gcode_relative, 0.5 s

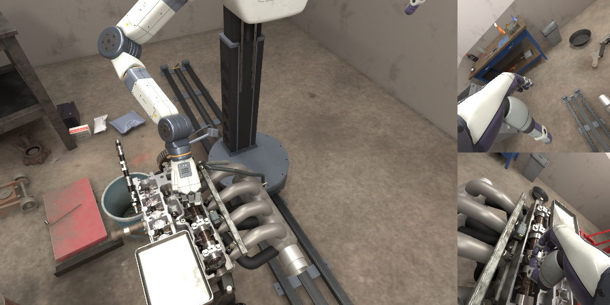R 434 -445 744, 0 0 -100, 98 -18 0, 0, tips 16 35 106, 19 55 107, 6 45 64, -10 42 57, -22 42 52. L 624 -13 1259, 0 0 -100, -100 0 0, 96, tips 15 12 123, 21 -106 124, 4 -106 125, -13 -107 122, -28 -104 102. Base. Camera 921 -562 1474, -61 29 -74, 44 90 -1

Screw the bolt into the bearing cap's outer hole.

T1 G91 G1 X-2.8 Y-0.6 Z0.8 A-0.3 B-0.1 C-58.9 S0.0
T1 M100 (middle) 0.0 0.0 -0.9
T1 M100 (little) -0.5 0.3 -1.3
